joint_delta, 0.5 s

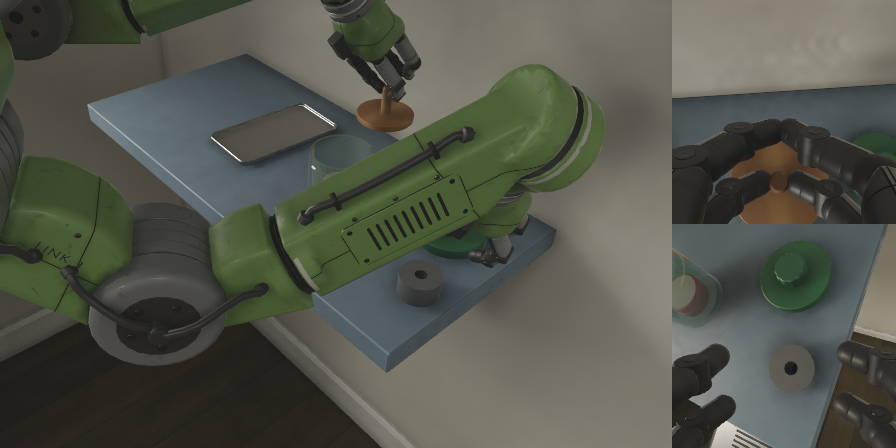R joints 32 -19 53 84 88 -137 109, 480 -281 1000, 38 43 -82, 32 -89 -32, 65, tips 18 -41 146, 18 40 146, -18 40 146, -18 -41 146. L joints -32 -3 78 33 140 89 -92, 621 -68 1045, 57 -8 -82, -14 -99 0, 0, tips 19 3 146, 18 -7 146, -18 -15 146, -18 10 146. Torso joints 788. Base. Camera -22 -571 1446, 57 53 -63, 71 -70 4

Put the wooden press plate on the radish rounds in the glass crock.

R499501499500498501499501t500499500i500500500m500500500r500500500 L495406524555516478497500t500487493i500518491m500518492r500482491 B500500500
